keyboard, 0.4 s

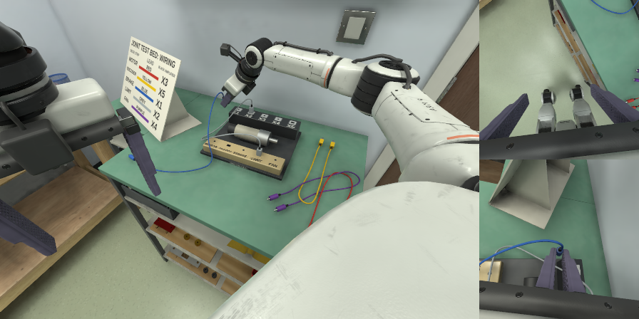R -51 372 698, -40 78 48, 57 -20 80, 13. L -188 250 156, 0 100 0, 76 0 65, 128. Base. Head -40 44. Camera 495, 0 69 72, 100 0 0

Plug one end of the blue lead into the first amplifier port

R> d45 f14 w32 k9 e13 j6 x13
